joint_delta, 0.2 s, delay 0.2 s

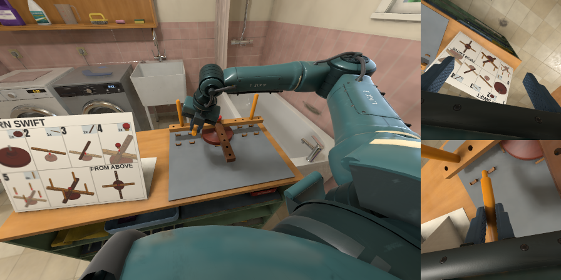R joints 102 54 -100 116 -100 71 101, 485 -191 169, 37 11 -92, -53 -79 -31, 16. L joints -14 147 49 86 147 -107 38, 354 221 491, 0 0 -100, 0 100 0, 110. Torso joints 441. Base. Head -29 43. Camera 101 -40 494, 63 -36 -69, -49 -87 0

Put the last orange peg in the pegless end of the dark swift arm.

R483582539448692510407491 B500500500
